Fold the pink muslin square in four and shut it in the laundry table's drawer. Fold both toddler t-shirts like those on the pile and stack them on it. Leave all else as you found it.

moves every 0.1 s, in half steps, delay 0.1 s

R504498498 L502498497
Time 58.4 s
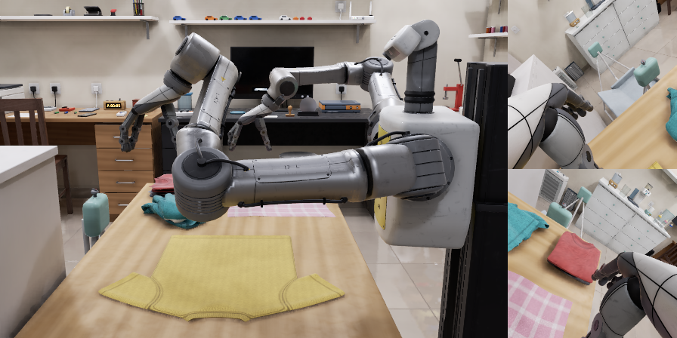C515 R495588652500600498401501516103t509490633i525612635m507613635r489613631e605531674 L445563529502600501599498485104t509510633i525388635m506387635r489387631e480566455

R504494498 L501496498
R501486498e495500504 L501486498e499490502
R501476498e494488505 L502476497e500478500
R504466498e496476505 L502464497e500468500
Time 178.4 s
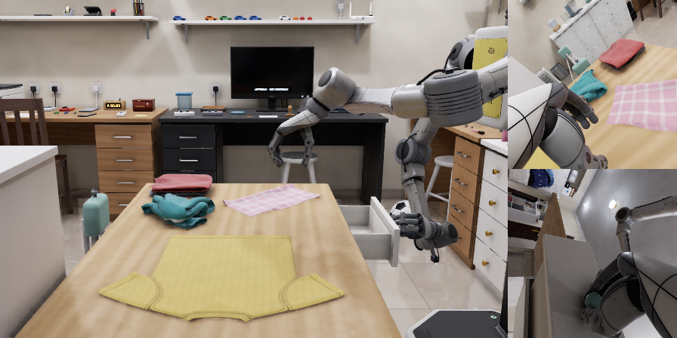C515 R609645615400504500497435424006t517539632i523563633m505559632r489563631e648602698 L528583576502600501598499482049t513482634i525417636m506416635r489416631e602533497

R547496498t501535482i498480491
R542494498t501535482
R537494498t501535482e510504497
R531494499t501535482
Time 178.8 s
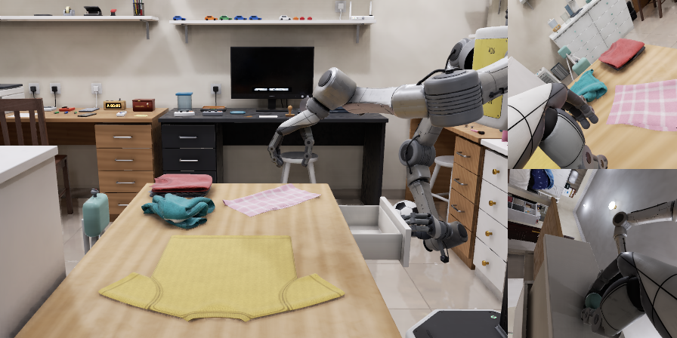C515 R616645615400504500497436423006t517539632i522563633m505559632r489563631e652604698 L528583576502600501598499482049t513482634i525417636m506416635r489416631e602533497

R526494500t500535482
Rt500535482
R513494500t500535482
Rt500535482
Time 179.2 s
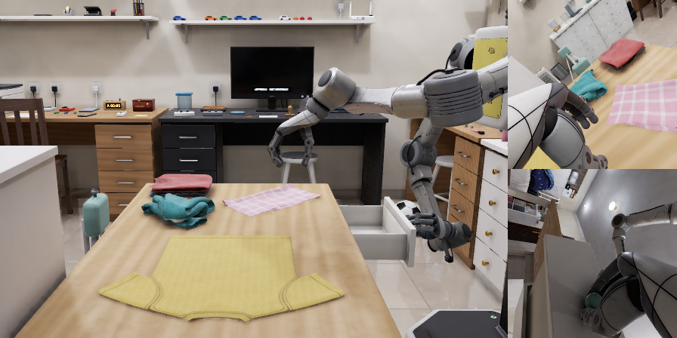C515 R619645615400504500497436423006t517539632i521563633m505559632r489563631e653604698 L528583576502600501598499482049t513482634i525417636m506416635r489416631e602533497

Rt500535482
Rt498530486i501483493m501497498
Rt496523491i501487495m501499499
R508496499t497513496i500492498m501500500
Rt499502500i498498500m499499500
Rt500499500i498500500m499500500r500501500
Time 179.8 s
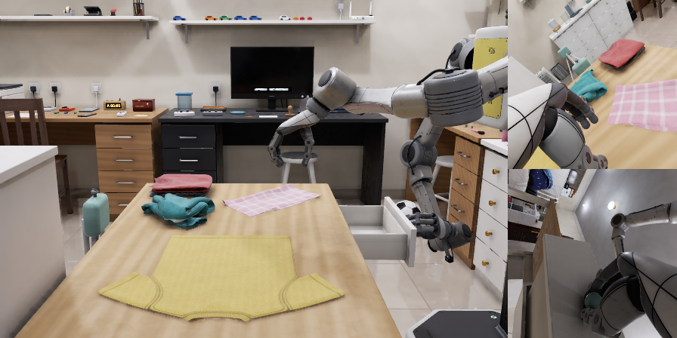C515 R619645615400504500497435424007t517538632i524564634m506560633r489563631e653604698 L528583576502600501598499482049t513482634i525417636m506416635r489416631e602533497

Ri499500500
Rt500500499i499501499m500501499r500502500
Rt500500499m500501499r500502500
Rt500498499i498504500m500504500r500504500
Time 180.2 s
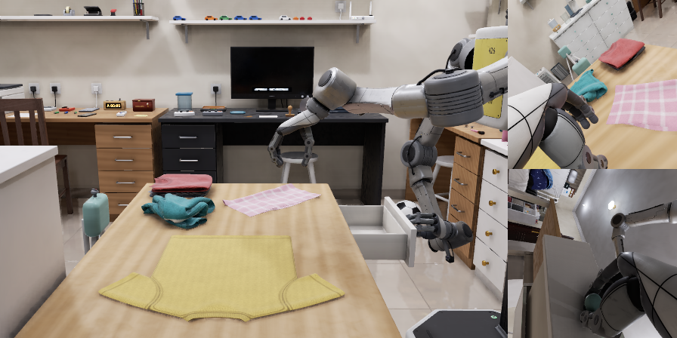C515 R619645615400504500497435424012t516535633i523566634m505561633r489564631e653604698 L528583576502600501598499482049t513482634i525417636m506416635r489416631e602533497

Rt500498499m500505500
Rt499496500i499505500m500507500r500504500
Rt498491501i501509501m501511501r500510500
Rt498489502i503511501m501511502r500511500
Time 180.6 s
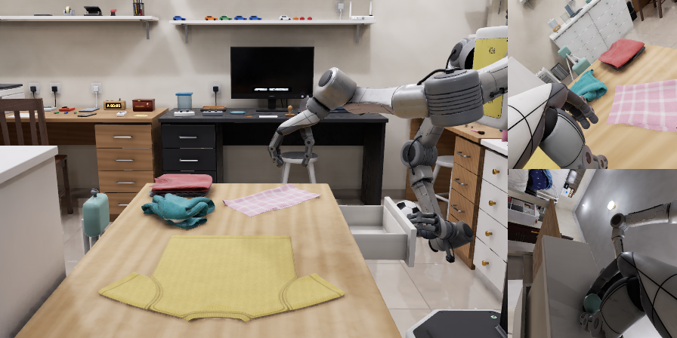C515 R620645615400504500497435424021t516532632i521570634m505567632r489569631e653604698 L528583576502600501598499482049t513482634i525417636m506416635r489416631e602533497

Rt499493501m501508502r500509500
Rt499497501i502503501m501504502
Rm501502501
R507498501t500498500i501500500m500503500r500502500
